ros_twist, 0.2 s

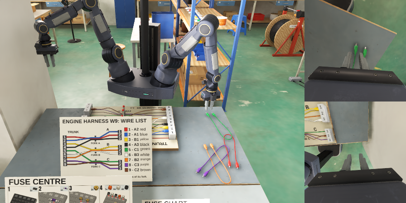R 303 -504 331, 0 0 -100, 26 -97 0, 23. L 130 464 63, 0 0 -100, -51 86 0, 23. Base. Camera 1430 424 878, -83 -21 -52, -25 97 0

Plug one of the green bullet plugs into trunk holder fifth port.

right_twist: {linear: {x: 0.000, y: 0.000, z: 0.000}, angular: {x: 0.00, y: 0.00, z: 0.00}}
right_gripper: {position: 0.023}
left_twist: {linear: {x: -0.003, y: -0.004, z: -0.114}, angular: {x: 0.00, y: 0.01, z: -0.02}}
left_gripper: {position: 0.023}
cmd_vel: {linear: {x: 0.000, y: 0.000}, angular: {z: 0.00}}
